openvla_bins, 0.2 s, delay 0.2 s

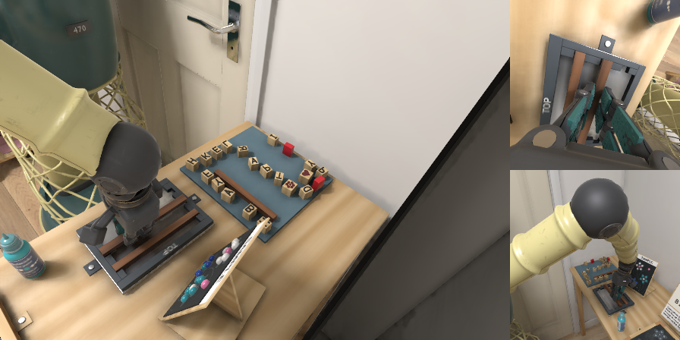R -220 106 563, -27 52 81, -67 -70 23, 13. Camera 536, 10 -69 -71

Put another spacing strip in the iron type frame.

127 129 130 114 137 117 19
